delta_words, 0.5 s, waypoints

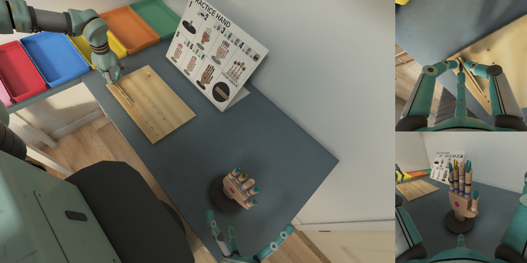R 178 526 34, 16 0 99, 86 50 -14, 142, tips 0 -109 127, 96 55 129, -96 55 129. L -289 647 573, 0 100 0, 76 0 65, 18, tips 0 17 147, 15 -8 147, -15 -9 147. Base. Camera 690, 10 88 46, 99 -11 0

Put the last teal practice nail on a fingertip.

R right 0t500500500i500500500m500500500 L left 3 away 1 close 17t500491500i491505499m508505500 B500500500
